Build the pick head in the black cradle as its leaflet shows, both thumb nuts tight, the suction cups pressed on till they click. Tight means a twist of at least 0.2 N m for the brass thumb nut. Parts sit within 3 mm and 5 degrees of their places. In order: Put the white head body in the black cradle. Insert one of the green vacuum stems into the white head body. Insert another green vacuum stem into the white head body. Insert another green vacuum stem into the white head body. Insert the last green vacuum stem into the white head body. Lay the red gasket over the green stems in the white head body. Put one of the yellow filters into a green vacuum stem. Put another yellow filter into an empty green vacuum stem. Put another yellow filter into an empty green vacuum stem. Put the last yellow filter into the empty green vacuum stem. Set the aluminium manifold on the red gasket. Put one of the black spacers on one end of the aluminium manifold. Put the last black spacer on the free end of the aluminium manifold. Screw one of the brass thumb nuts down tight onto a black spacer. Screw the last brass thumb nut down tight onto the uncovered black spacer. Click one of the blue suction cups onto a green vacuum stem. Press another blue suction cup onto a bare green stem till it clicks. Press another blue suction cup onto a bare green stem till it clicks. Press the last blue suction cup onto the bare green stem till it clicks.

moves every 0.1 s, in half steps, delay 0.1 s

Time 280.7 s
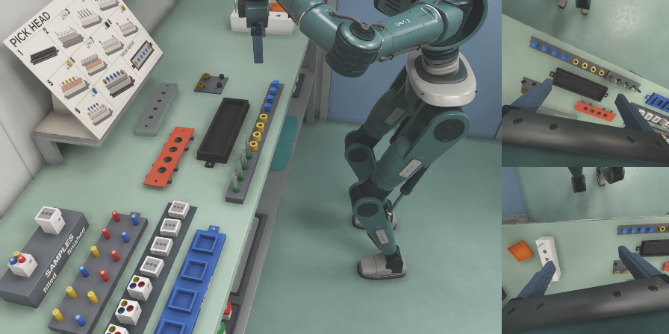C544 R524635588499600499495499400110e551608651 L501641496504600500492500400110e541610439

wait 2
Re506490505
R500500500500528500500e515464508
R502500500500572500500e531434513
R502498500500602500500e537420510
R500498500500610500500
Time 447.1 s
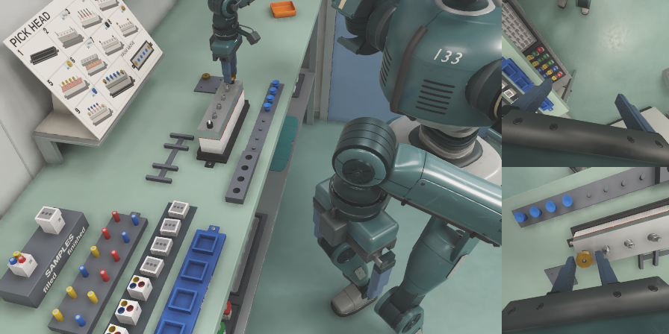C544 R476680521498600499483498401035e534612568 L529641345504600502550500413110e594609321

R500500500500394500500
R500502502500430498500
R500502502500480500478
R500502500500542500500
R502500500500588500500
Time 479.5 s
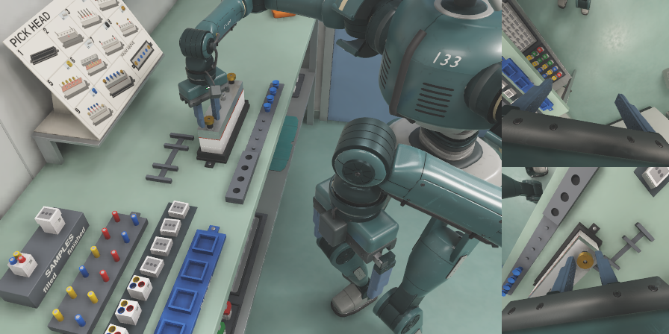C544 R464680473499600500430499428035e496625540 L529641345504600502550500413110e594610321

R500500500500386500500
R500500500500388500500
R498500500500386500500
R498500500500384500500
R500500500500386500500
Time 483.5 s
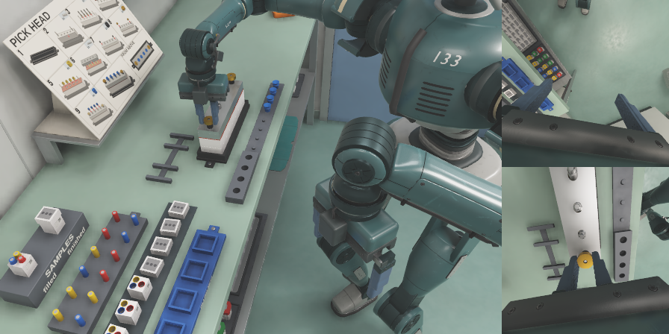C544 R464680473501600498599499487024e496627540 L529641345504600502550500413110e594609321

R500500500500386500500
R500500500500386500500
R500500500500386500500
R502500500500386500500
R500502500500386500500e500492502
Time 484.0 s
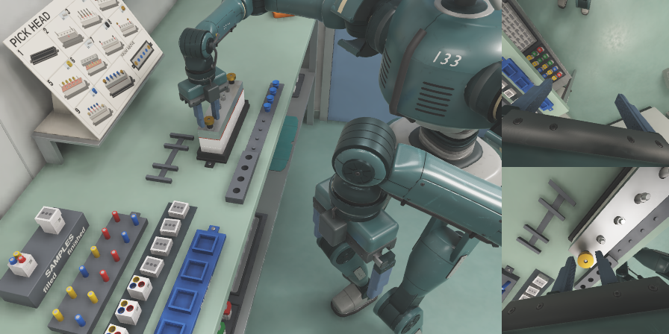C544 R463680473502600500568499573035e496627540 L529641345504600502550500413110e594609321

R500502500500386500500
R498500500498386500500
R500500500500386500500
R500500500500386500500
R500500498500386500500
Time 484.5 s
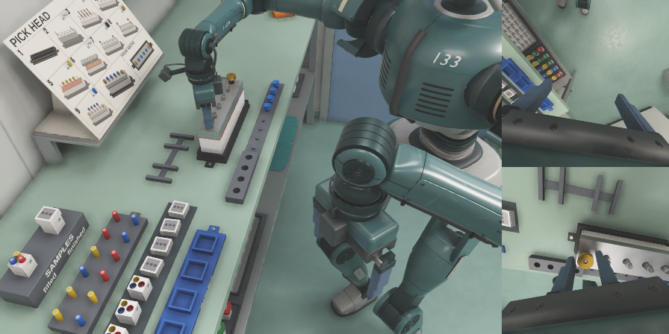C544 R463680473501600501471499596035e496626540 L529641345504600502550500413110e594610321

R500500500498386500500
R500500500498388500500
R500500500500386500500
R500500500500384502500e500496500
R500500500500384500500
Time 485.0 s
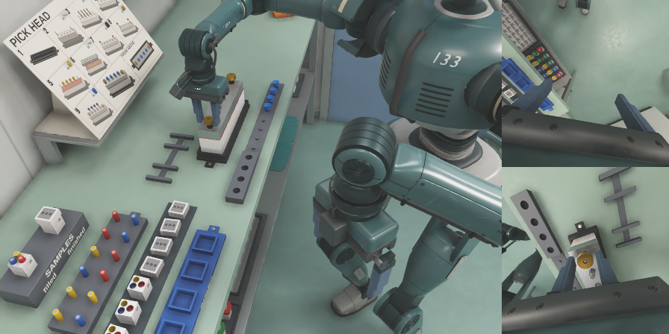C544 R463680473500600501403499524035e496627540 L529641345504600502550500413110e594610321

R500500502500386500500
R500500500500386500500
R498498500498386500500
R500498500498386500500
R500500500500386500500e500490502
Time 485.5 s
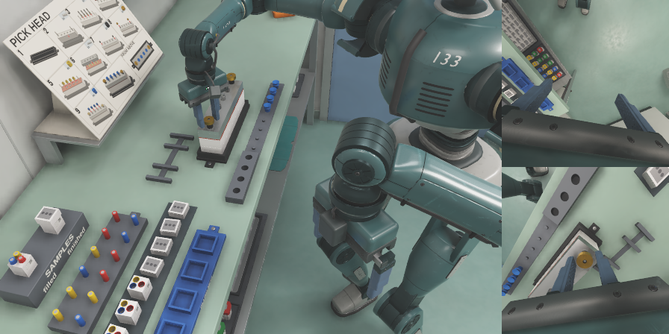C544 R463680473499600500430499428035e496626540 L529641345504600502550500413110e594610321

R502500500500386500500
R500500500500386500500
R500502500500386500500
R500502500500386500500
R500500500500386500500
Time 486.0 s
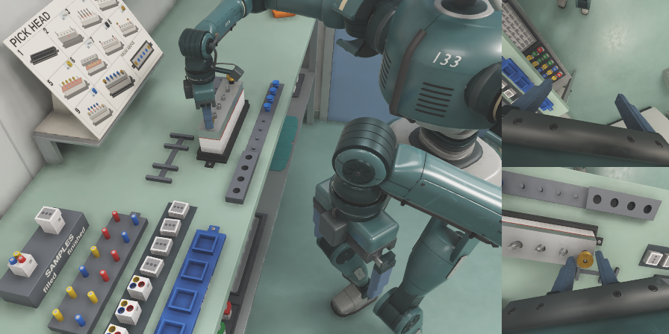C544 R463680473500600498527499404035e496625540 L529641345504600502550500413110e594610321

R500500500500394500500
R500502500500432500500
R500502500500482500478
R500502500500542500500
R500500500500588500500
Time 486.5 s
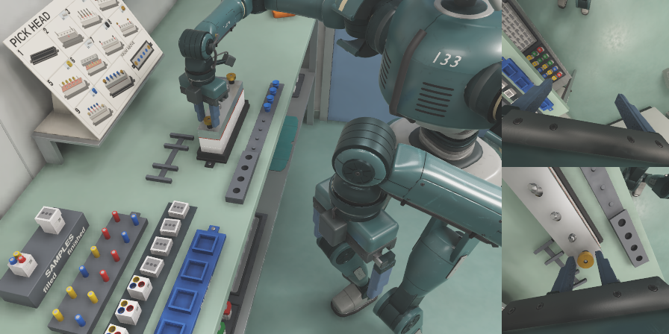C544 R463681473501600498583498444035e496626540 L529641345504600502550500413110e594610321

R500500500500610500500
R500500500500610500500
R500500500500612500500e500496500
R498500500500614500500
R498500500500614500500
